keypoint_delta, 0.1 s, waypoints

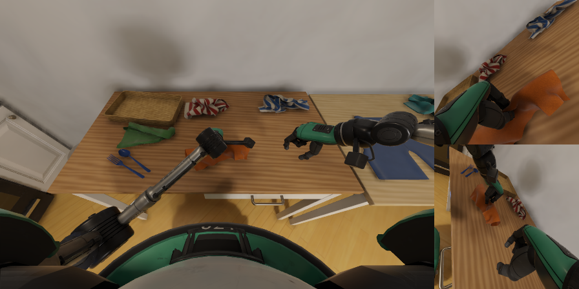R 255 403 257, -2 100 3, -71 -3 71, 22, tips 15 21 124, 15 73 126, 6 43 74, -10 40 66, -21 39 59. L 1 484 323, 0 100 4, 0 4 -100, 2, tips 17 -35 125, 20 -53 126, 4 -51 126, -12 -47 121, -28 -49 110. Base. Head 0 52. Camera 1376, 0 82 58, 100 0 0

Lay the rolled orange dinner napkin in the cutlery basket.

R500500499504500499496500505t500499500i500500500m500500500l500500500 L500495500500500505500501496t500477491i500516494m500508496r500502500l500500500 B500500500 E505497
